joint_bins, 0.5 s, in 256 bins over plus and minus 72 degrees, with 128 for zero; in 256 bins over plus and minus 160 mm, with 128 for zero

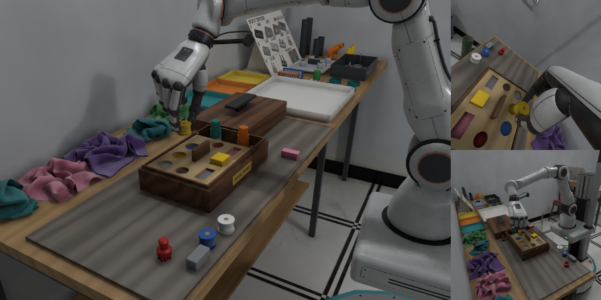R joints 2 17 85 13 84 -118, 636 113 161, 9 -3 -100, 18 98 -1, 18, tips 22 39 176, 22 91 178, 10 64 89, -14 60 80, -31 60 72. Torso joints 355. Camera 150 904 536, 38 -81 -44, -90 -43 1

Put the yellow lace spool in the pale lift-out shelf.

125 132 133 134 118 128 5 128 128 128 128 128 128 128 128 128 128 128 128 128 128 128 128
